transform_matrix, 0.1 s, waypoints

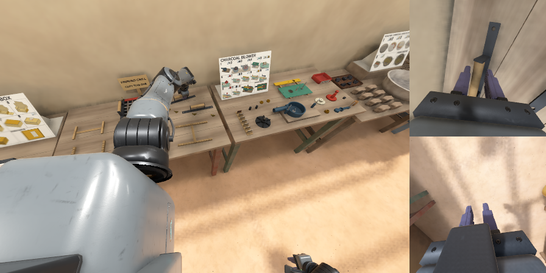R 554 -130 780, 0 -1 -100, 0 -100 1, 24. L 71 940 865, -14 40 -91, 30 -86 -42, 33. Base. Head 85 58. Camera 166 69 1618, 5 53 -85, 100 -9 0
right matrix: 1.000 0.001 0.002 0.554 0.001 -1.000 -0.005 -0.130 0.002 0.005 -1.000 0.780; gripper: 0.024
left matrix: 0.944 0.299 -0.141 0.071 0.331 -0.855 0.399 0.940 -0.002 -0.423 -0.906 0.865; gripper: 0.033
base: 0.000 0.000 0.000
head: 1.482 1.011

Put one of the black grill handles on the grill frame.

right matrix: 1.000 0.000 0.000 0.554 0.000 -1.000 -0.001 -0.130 0.000 0.001 -1.000 0.779
left matrix: 0.941 0.306 -0.145 0.072 0.339 -0.852 0.400 0.939 -0.001 -0.426 -0.905 0.866; gripper: 0.000
head: 1.470 1.013
